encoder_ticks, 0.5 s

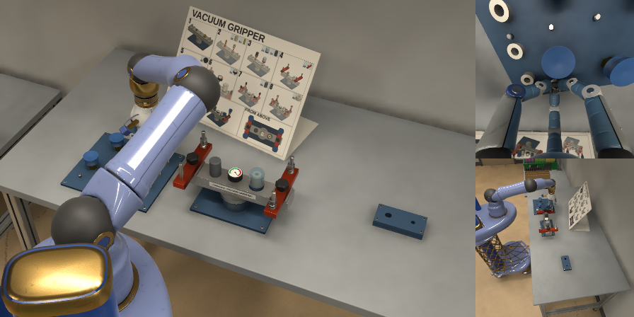R joints -130 -68 -119 89 -65 64 8, 570 -113 38, 0 0 -100, 94 33 0, 12, tips 0 -14 146, 12 7 146, -13 7 146. Torso joints 569. Base. Camera -682 -165 1145, 72 -10 -68, -13 -99 1
563,1273,694,3057,1312,2774,2141,12,0,-14,146,12,7,146,-13,7,146,569,0,0,2048

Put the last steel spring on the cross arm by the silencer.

600,1342,759,3070,1367,2839,2093,0,0,-6,143,1,1,140,-4,2,141,569,0,0,2048
